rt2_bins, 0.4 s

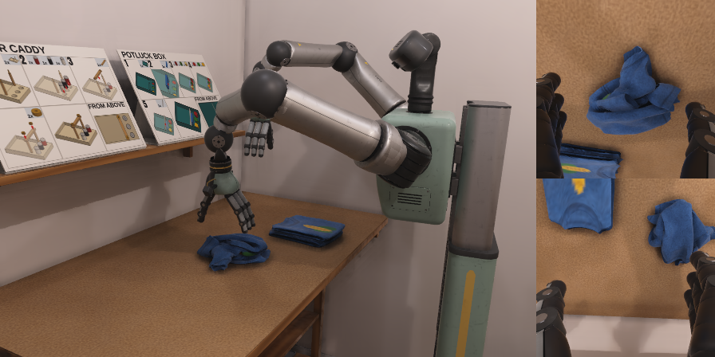R 522 -75 1110, 0 0 -100, 0 100 0, 126, tips 0 -75 145, 23 74 147, 0 74 147, -23 74 147. L 530 187 942, -4 -11 -99, 100 -8 -3, 126, tips 0 76 145, 23 -74 147, 0 -74 147, -23 -74 147. Base. Camera -13 1365 1363, 33 -92 -22, -94 -34 4

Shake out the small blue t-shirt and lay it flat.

0 128 128 128 128 128 128 0 128 128 128 128 128 128 128 128 128 128 128 128 135 144 134 146 123 141 0 128 128 128 128 128 128 128 128 128 128 128 128 128 128 128
